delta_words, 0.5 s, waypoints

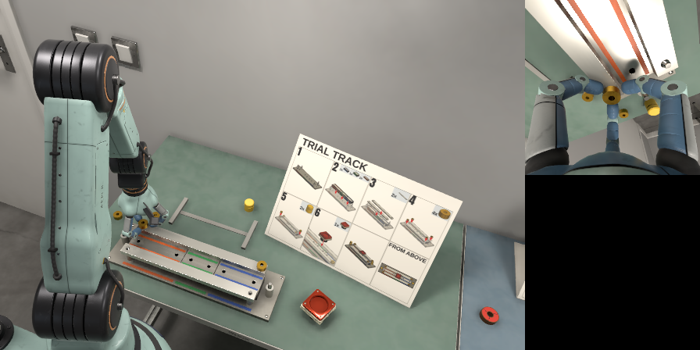R -257 954 725, 0 100 0, -99 0 -11, 29, tips 0 -23 132, 20 11 133, -19 12 132. Base. Camera 1011, 4 71 70, 100 -6 0

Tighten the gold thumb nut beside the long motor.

R up 1 ccw 57 close 1t500500500i499499500m500499500 B500500500
